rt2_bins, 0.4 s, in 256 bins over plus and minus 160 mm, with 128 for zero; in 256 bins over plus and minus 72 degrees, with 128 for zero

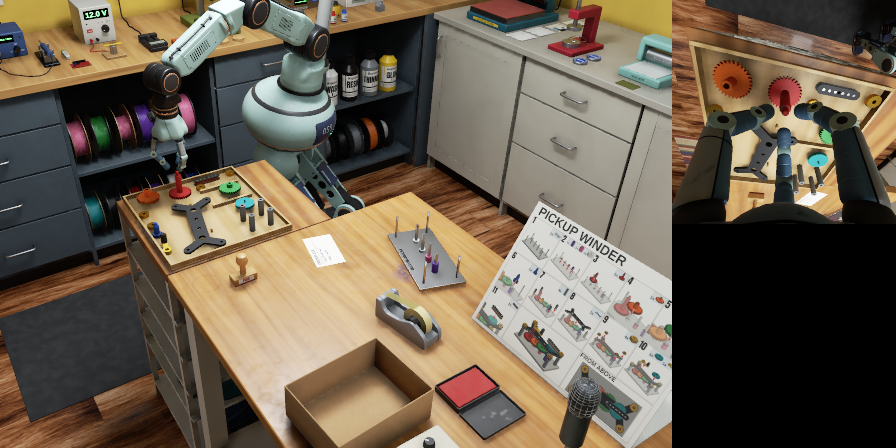R -92 -650 905, 0 0 -100, 74 68 0, 27, tips 0 -21 146, 19 11 147, -19 11 146. Base. Camera 1068 -1904 1824, -38 74 -56, 89 46 1

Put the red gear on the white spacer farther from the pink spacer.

0 133 128 123 128 128 128 207 128 128 128 128 128 128 128 128 128 128 128 128
